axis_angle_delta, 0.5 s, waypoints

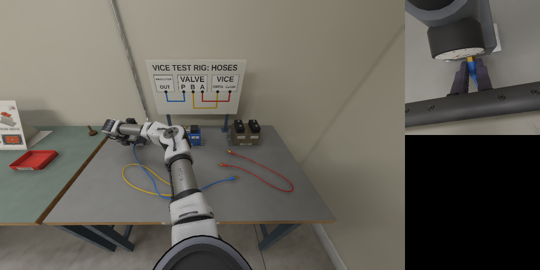R 857 411 58, 49 0 -87, 1 -100 0, 14. Base. Head 0 40. Camera 255 0 622, 76 0 -64, 0 -100 0

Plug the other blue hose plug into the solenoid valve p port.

position: -0.8 0.0 1.2; rotation: -0.18 -0.49 0.85 0.1; gripper: 2.8
base: 0.0 0.0 0.0
